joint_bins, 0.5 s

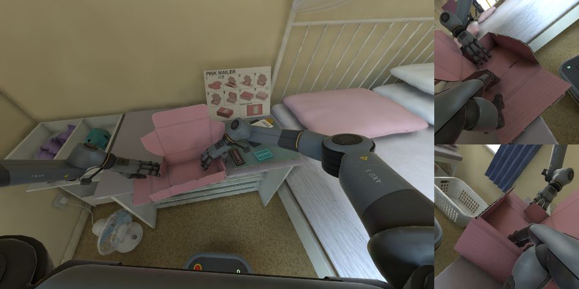R joints 70 33 -93 60 -44 55 85, 530 30 775, 0 5 -100, -37 93 5, 96, tips 18 -9 122, 29 106 123, 6 107 125, -18 107 121. L joints 70 94 -122 95 -13 40 59, 430 376 772, 1 0 -100, -28 96 0, 50, tips 28 -82 93, 34 -145 93, 6 -152 102, -22 -144 97. Torso joints 610. Base. Head 3 48. Camera 125 2 1364, 67 4 -74, 5 -100 0

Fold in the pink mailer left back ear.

128 128 128 128 128 128 128 255 128 128 128 128 128 128 128 128 128 128 128 128 128 138 127 151 122 111 136 133 128 128 128 128 129 129 128 125 126 128 128 128 128 128 128 128 128 128
